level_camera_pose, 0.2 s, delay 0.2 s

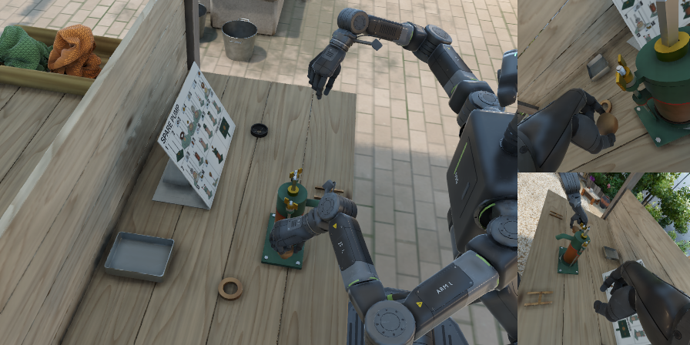R 245 897 1234, -5 100 -7, -66 -9 -75, 10, tips 15 29 124, 15 64 126, 7 44 74, -9 40 66, -21 39 59. L 133 1083 797, 0 100 0, 99 0 -13, 23, tips 15 -20 124, 14 -71 125, 6 -45 63, -10 -43 56, -22 -42 51. Base. Camera 2000, 4 71 70, 100 -6 0
R561724558495600493434491425010t500500500i500500500m500500500r500500500l500500500 L533771449500600500599500487023t500500500i500500500m500500500r500500500l500500500 B500500500

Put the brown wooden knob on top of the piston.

Ri499500500 L535747456500600500600500492008t501480495i503521494m500500501
